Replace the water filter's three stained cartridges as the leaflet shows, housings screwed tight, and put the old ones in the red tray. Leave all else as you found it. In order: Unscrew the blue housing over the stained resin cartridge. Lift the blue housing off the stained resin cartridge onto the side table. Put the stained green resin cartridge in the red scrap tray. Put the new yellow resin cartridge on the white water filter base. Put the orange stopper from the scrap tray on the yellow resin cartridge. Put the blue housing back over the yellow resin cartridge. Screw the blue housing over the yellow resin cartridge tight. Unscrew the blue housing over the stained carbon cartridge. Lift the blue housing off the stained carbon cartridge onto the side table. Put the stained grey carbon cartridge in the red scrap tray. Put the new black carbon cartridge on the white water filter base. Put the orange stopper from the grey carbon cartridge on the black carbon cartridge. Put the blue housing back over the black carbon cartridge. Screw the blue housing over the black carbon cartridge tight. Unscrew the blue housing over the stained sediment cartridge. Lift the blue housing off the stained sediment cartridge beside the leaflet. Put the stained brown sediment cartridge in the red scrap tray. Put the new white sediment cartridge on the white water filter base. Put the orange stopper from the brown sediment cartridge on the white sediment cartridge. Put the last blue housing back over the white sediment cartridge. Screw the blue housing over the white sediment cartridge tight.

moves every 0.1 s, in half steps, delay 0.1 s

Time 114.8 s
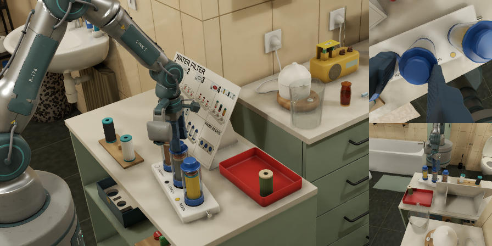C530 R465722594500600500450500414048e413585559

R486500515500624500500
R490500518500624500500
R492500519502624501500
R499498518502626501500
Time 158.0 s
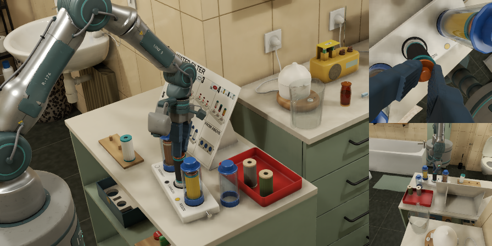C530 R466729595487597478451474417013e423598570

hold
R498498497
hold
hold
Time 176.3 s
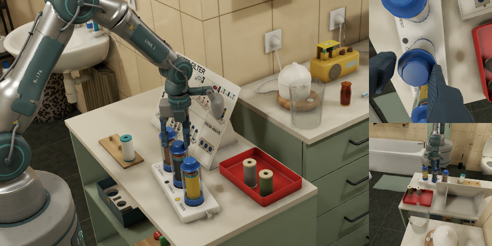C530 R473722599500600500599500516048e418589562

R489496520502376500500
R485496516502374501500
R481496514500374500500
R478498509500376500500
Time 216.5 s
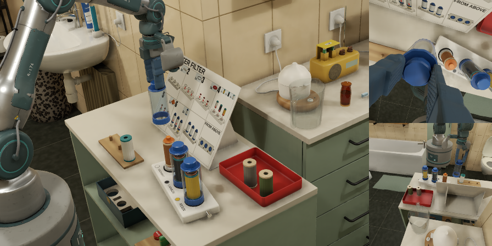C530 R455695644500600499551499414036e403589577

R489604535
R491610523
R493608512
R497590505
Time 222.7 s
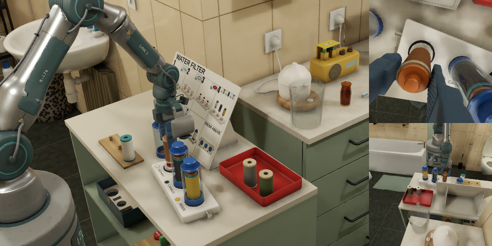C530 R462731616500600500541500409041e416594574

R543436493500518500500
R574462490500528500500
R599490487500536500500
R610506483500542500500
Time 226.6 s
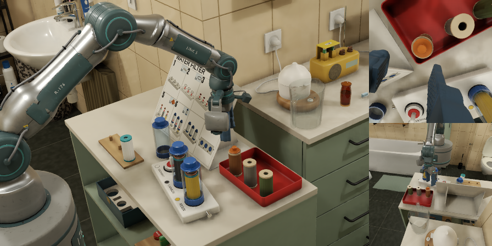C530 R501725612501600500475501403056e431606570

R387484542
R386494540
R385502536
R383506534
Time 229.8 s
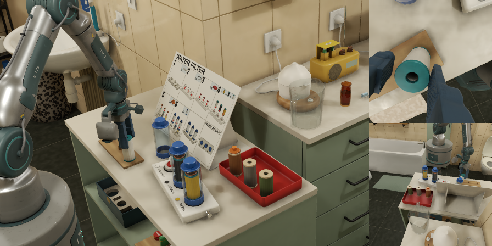C530 R419747643500600500475500403040e397602596

hold
hold
R498482499
R500462498
R503438495
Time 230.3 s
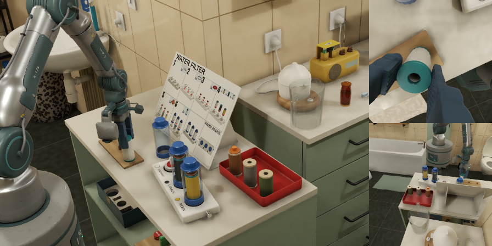C530 R419745643500600500475500403040e396600594

R510424489
R529424476
R552432462500502500500
R572444451
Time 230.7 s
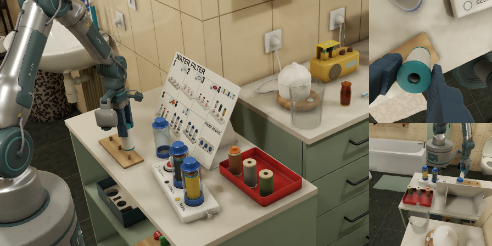C530 R423731640500600500475500403040e396591585

R579452444
R580456444
R579458446499502498500
R581462446
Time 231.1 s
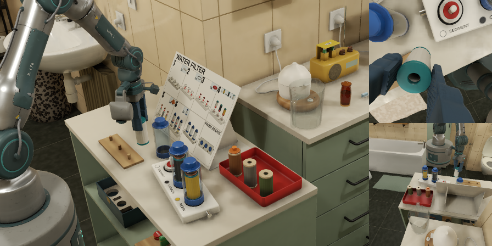C530 R439722629499600501474500403040e401587575

R580470443
R573490449
R560512461
R537534475
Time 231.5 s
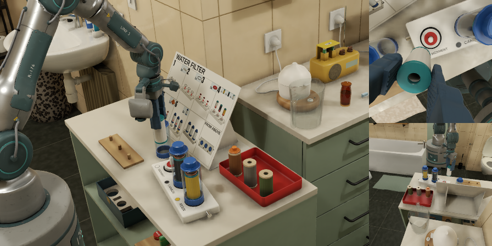C530 R455718619499600501474500404040e408587570

R516540489
R501528496
hold
R497498497
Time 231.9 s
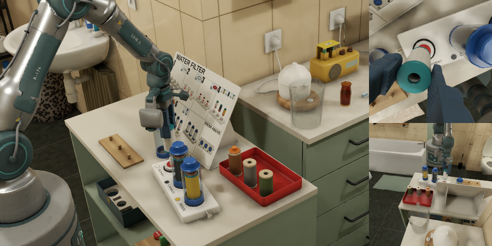C530 R458725617500600500474500404040e411590572

hold
hold
hold
R499510496
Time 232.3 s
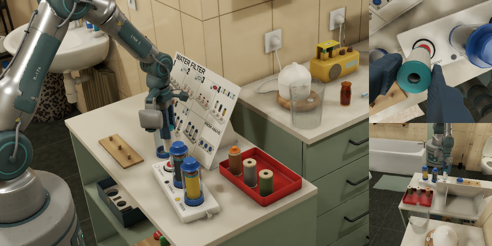C530 R458725617500600500474500404040e411590572

R500522494
R500526494
R499518496
R497514497
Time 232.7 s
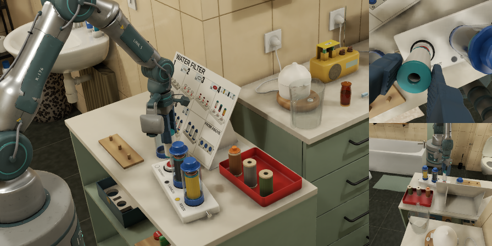C530 R459730616500600500474500404040e414593573

R497512497
R497506497
hold
hold
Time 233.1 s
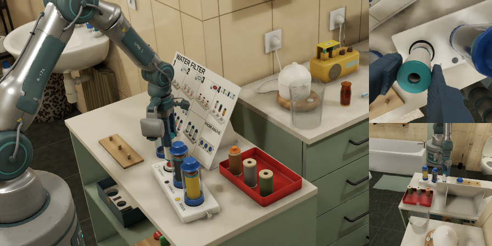C530 R458732616500600500474500404040e414594574

hold
R498510499
R497522497
R497526497
R497518497
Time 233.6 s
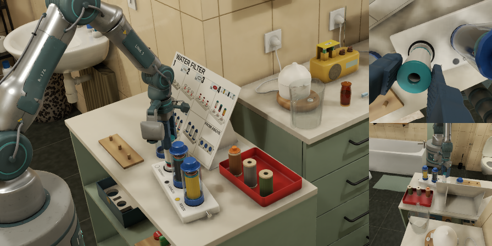C530 R458736616500600500474500404040e416596575

R497508497
hold
hold
R498496499498500501515
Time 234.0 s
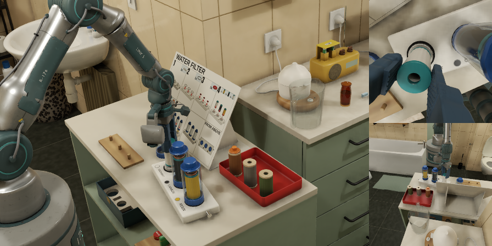C530 R458737616500600501474501404040e416596576

R498496499498500501514
hold
hold
hold
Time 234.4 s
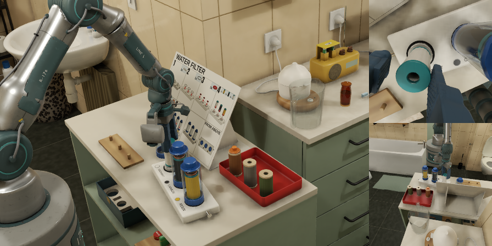C530 R458737616500600500473500404054e416596576

hold
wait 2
R498474494
R500448492500500500470
R511430493498500501500
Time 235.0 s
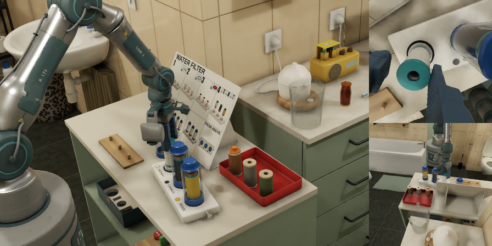C530 R458732615500600500474500404053e414594574

R528432495494500502500
R563452495490500503500
R592476494486504504500
R610496487485516504500
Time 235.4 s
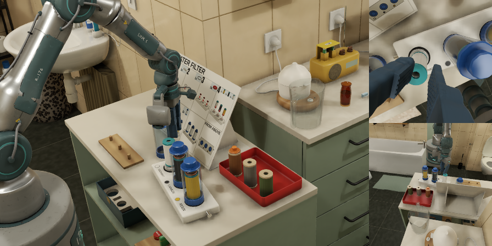C530 R469723615498600494473493404024e417595572

R614504484487530504500
R609508486487554506500
R601508490488574507500
R601510495488584506500
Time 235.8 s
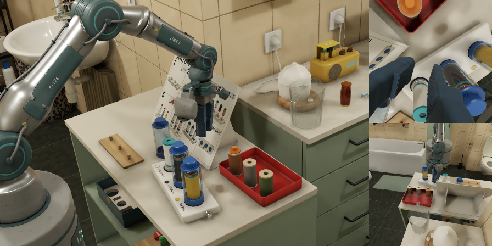C530 R492724612489598486443482420024e433611574

R598512499490582507500
R576520501493564507500
R548526499496544505500
R522518499499524502500
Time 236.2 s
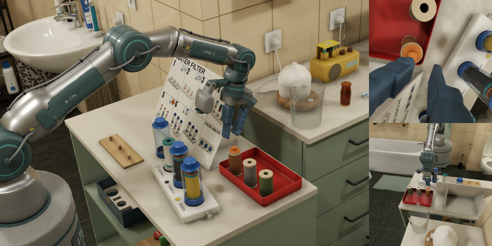C530 R508728613477597487414474455024e446633575

R505506498
hold
hold
hold
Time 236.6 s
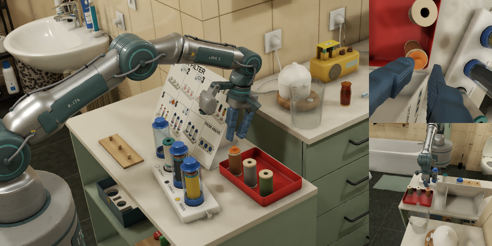C530 R509729613477597488413474459024e447635574

hold
hold
R497498496
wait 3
R496514500
R493532501
R493546501
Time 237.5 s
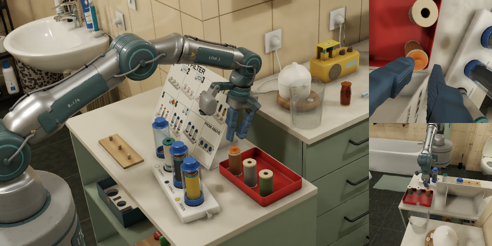C530 R509732613477597489413474459024e447636575

R497540501502500501500
R500530500
R502518501
hold
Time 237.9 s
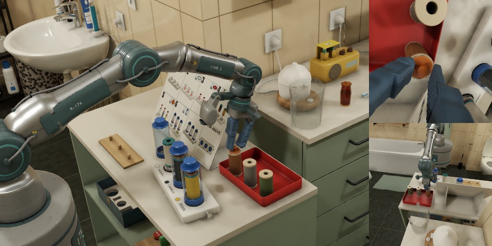C530 R509740613476597489413474459024e448641576

R498500499
hold
R497496496500500500476
hold
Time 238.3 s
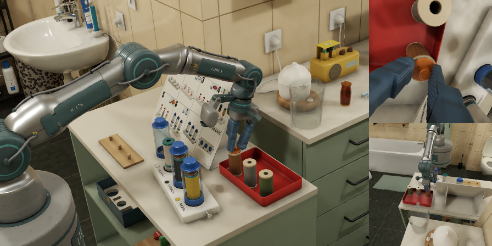C530 R509740614476597489413474459024e448642576

hold
hold
hold
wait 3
R499478497
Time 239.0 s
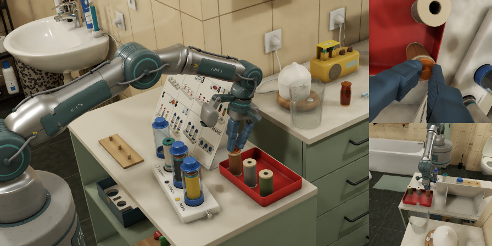C530 R509740614476596489413474459014e448642576

R495458496
R477432498
R452424499
R424424506
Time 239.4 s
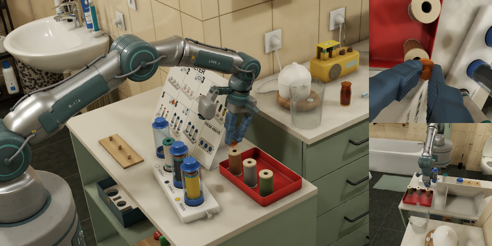C530 R505729614477597489413474459014e445630575

R404440510
R394452509
R389462509
R387466509
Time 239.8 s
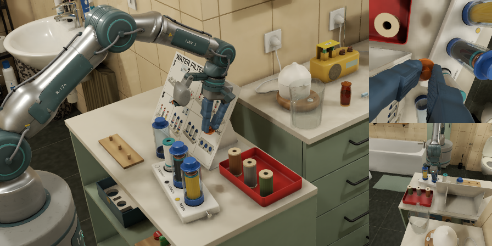C530 R485719616477597489413475459014e432610574

R386468512
R387472515
R393484516
R420508511
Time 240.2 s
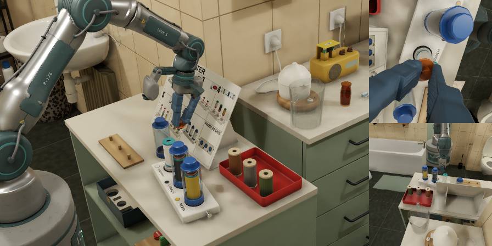C530 R462715619477597489413475459014e419597574

R451528505
R479526501
hold
R496496498
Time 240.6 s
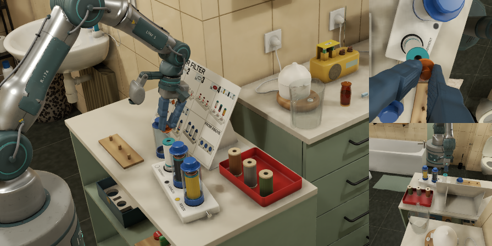C530 R456719620476596489413474459014e417597576

hold
R496502498
R499522497501500498500
R501540498
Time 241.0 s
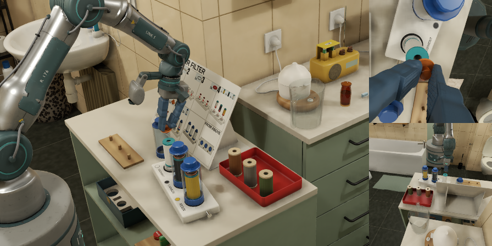C530 R456721620477597489413474459014e418598577

R499542497
R499530497
R497520496
R499516497
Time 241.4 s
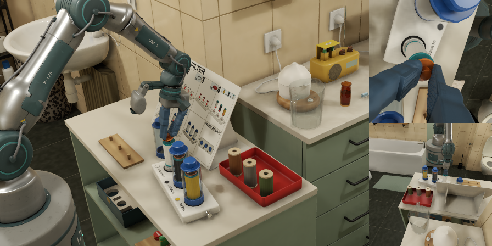C530 R456728620477597489413474459014e420601579

R499512497
hold
hold
R499500497500498500514
R499500497500498500506
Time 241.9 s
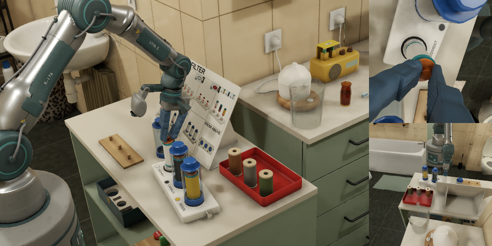C530 R456729620477597489413474458014e420602579

hold
hold
hold
hold
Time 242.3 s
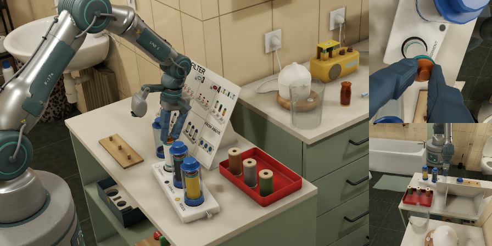C530 R457730620477597489413474458019e420602579

R495472497501500498534
R491446500502500496500
R486434524504500491500
R479446552506500487500
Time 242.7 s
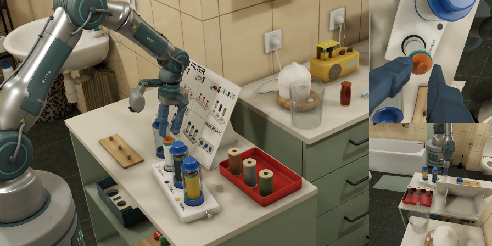C530 R455722622480597491412478458049e416597577

R472466582508500484500
R467482595509500482500
R465494601509500482500
R465500594509500482500
